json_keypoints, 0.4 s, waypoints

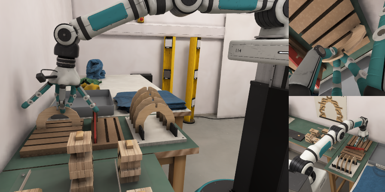R 817 -177 93, 14 -1 -99, -12 -99 -1, 8, tips 0 -12 147, 111 -36 131, 7 10 147, -7 10 147, -113 -37 129. Base. Camera 781 525 320, -35 -90 -26, -93 36 2
{"arm": {"points": [800.3, -176.0, 211.9, 818.4, -163.3, 93.1, 815.1, -191.2, 93.0], "thumb": [0.0, -11.9, 146.8], "index": [111.2, -36.0, 130.8], "middle": [7.4, 9.7, 147.2], "ring": [-7.2, 9.7, 147.1], "little": [-112.8, -37.0, 129.2]}, "base": [0.0, 0.0, 0.000]}

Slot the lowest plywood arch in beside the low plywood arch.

{"arm": {"points": [800.4, -176.0, 212.2, 818.0, -167.3, 93.4, 815.7, -187.2, 93.3], "thumb": [0.0, 3.1, 138.7], "index": [111.2, -36.5, 130.8], "middle": [-1.2, -1.9, 139.4], "ring": [1.6, -2.0, 139.3], "little": [-111.2, -36.5, 130.7]}, "base": [-0.2, 0.0, 0.000]}
